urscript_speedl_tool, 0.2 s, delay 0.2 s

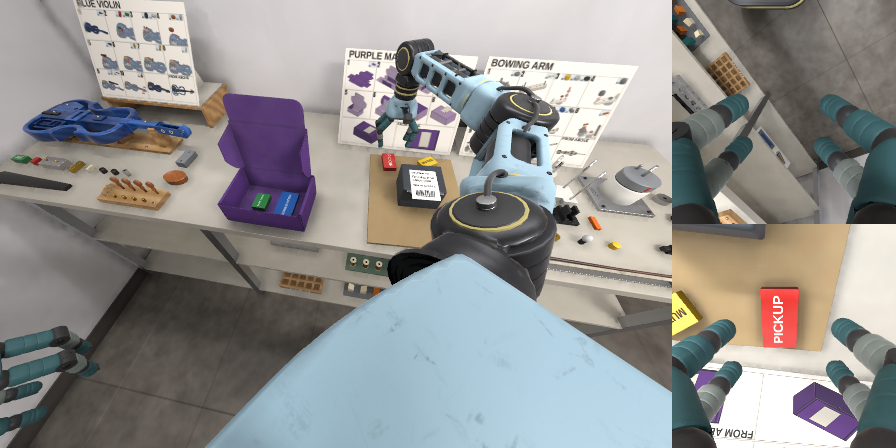R 183 431 626, -2 100 -2, -100 -2 1, 68, tips 18 -42 131, 19 42 131, -19 42 131, -19 -42 131. L -373 364 1, 10 99 10, -69 14 -71, 50, tips 19 33 131, 19 -33 131, -19 -33 131, -19 33 131. Base. Head -45 55. Camera 541, 0 82 57, 100 0 0

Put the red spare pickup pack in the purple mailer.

speedl(in_tool([0.001, -0.003, -0.001, 0.00, 0.00, 0.00]), a=5) # right
rq_move(100) # right
set_thumb([0.000, 0.000, 0.000]) # right
set_index([0.000, 0.000, 0.000]) # right
set_middle([0.000, 0.000, 0.000]) # right
set_ring([0.000, 0.000, 0.000]) # right
speedl(in_tool([0.002, 0.002, -0.001, 0.00, 0.00, 0.00]), a=5) # left
rq_move(140) # left
set_thumb([0.000, 0.000, 0.000]) # left
set_index([0.000, 0.000, 0.000]) # left
set_middle([0.000, 0.000, 0.000]) # left
set_ring([0.000, 0.000, 0.000]) # left
set_base([0.000, 0.000, 0.00])
set_head([0.00, 0.00])
